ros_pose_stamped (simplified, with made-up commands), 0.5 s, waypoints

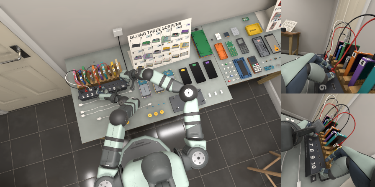R 600 3 117, -12 12 -99, 74 67 0, 13, tips 12 21 105, 13 57 106, 5 36 63, -8 34 55. L 609 164 87, 89 17 -42, 16 -99 -5, 3, tips 11 -29 104, 14 -50 104, 5 -38 53, -8 -36 47. Base. Camera 201 36 1253, 25 -9 -96, -28 -96 2
right_pose: {position: {x: 0.5999, y: 0.0033, z: 0.1170}, orientation: {x: -0.406, y: -0.910, z: -0.033, w: 0.079}}
right_gripper: {position: 0.0131}
right_thumb: {thumb_x: 0.0124, thumb_y: 0.0213, thumb_z: 0.1046}
right_index: {index_x: 0.0127, index_y: 0.0575, index_z: 0.1057}
right_middle: {middle_x: 0.0052, middle_y: 0.0364, middle_z: 0.0626}
right_ring: {ring_x: -0.0084, ring_y: 0.0337, ring_z: 0.0552}
left_pose: {position: {x: 0.6088, y: 0.1641, z: 0.0869}, orientation: {x: -0.840, y: -0.054, z: -0.535, w: 0.066}}
left_gripper: {position: 0.0028}
left_thumb: {thumb_x: 0.0107, thumb_y: -0.0286, thumb_z: 0.1040}
left_index: {index_x: 0.0136, index_y: -0.0498, index_z: 0.1043}
left_middle: {middle_x: 0.0054, middle_y: -0.0382, middle_z: 0.0530}
left_ring: {ring_x: -0.0082, ring_y: -0.0358, ring_z: 0.0470}
base: {forward: 0.0000, left: 0.0000, turn_left: 0.000}

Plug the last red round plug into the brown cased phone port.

right_pose: {position: {x: 0.6000, y: 0.0032, z: 0.1168}, orientation: {x: -0.406, y: -0.910, z: -0.033, w: 0.079}}
right_gripper: {position: 0.0128}
right_thumb: {thumb_x: 0.0125, thumb_y: 0.0210, thumb_z: 0.1047}
right_index: {index_x: 0.0126, index_y: 0.0577, index_z: 0.1057}
right_middle: {middle_x: 0.0052, middle_y: 0.0363, middle_z: 0.0626}
right_ring: {ring_x: -0.0084, ring_y: 0.0337, ring_z: 0.0544}
left_pose: {position: {x: 0.6082, y: 0.1665, z: 0.0862}, orientation: {x: -0.841, y: -0.054, z: -0.534, w: 0.065}}
left_gripper: {position: 0.0000}
left_thumb: {thumb_x: 0.0166, thumb_y: -0.0483, thumb_z: 0.0972}
left_index: {index_x: 0.0164, index_y: -0.0320, index_z: 0.0974}
left_middle: {middle_x: 0.0054, middle_y: -0.0382, middle_z: 0.0520}
left_ring: {ring_x: -0.0082, ring_y: -0.0358, ring_z: 0.0469}
